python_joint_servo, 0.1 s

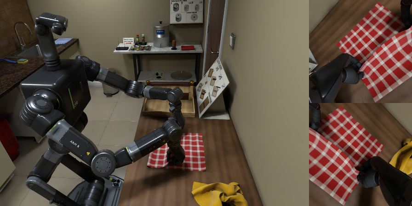R joints 51 14 -38 70 40 -98 26, 522 -120 38, -53 3 -85, 85 12 -52, 0, tips 15 45 122, 23 55 126, 6 54 124, -10 42 56, -22 42 51. L joints 55 14 -45 67 46 -95 26, 526 107 37, -53 -1 -85, -84 16 52, 0, tips 16 -45 123, 23 -57 125, 6 -58 124, -10 -43 57, -21 -42 52. Torso joints 327. Base. Camera 559 -842 833, -11 84 -54, 99 10 -4
right.servo_j([0.895, 0.241, -0.667, 1.213, 0.704, -1.708, 0.448])
right.gripper.move(0.000)
right.move_thumb(0.015, 0.045, 0.122)
right.move_index(0.023, 0.055, 0.126)
right.move_middle(0.006, 0.054, 0.124)
right.move_ring(-0.010, 0.042, 0.056)
right.move_little(-0.022, 0.042, 0.051)
left.servo_j([0.955, 0.250, -0.780, 1.168, 0.795, -1.652, 0.454])
left.gripper.move(0.000)
left.move_thumb(0.016, -0.045, 0.123)
left.move_index(0.023, -0.057, 0.125)
left.move_middle(0.006, -0.058, 0.124)
left.move_ring(-0.010, -0.043, 0.057)
left.move_little(-0.021, -0.042, 0.052)
torso.move(0.327)
base.move(0.000, 0.000, 0.000)

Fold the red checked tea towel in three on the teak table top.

right.servo_j([0.887, 0.245, -0.667, 1.227, 0.703, -1.711, 0.454])
right.move_thumb(0.017, 0.055, 0.118)
right.move_index(0.021, 0.045, 0.122)
right.move_middle(0.006, 0.050, 0.121)
right.move_little(-0.021, 0.041, 0.052)
left.servo_j([0.947, 0.256, -0.781, 1.188, 0.787, -1.655, 0.470])
left.move_thumb(0.016, -0.048, 0.122)
left.move_index(0.023, -0.054, 0.124)
left.move_middle(0.006, -0.056, 0.124)
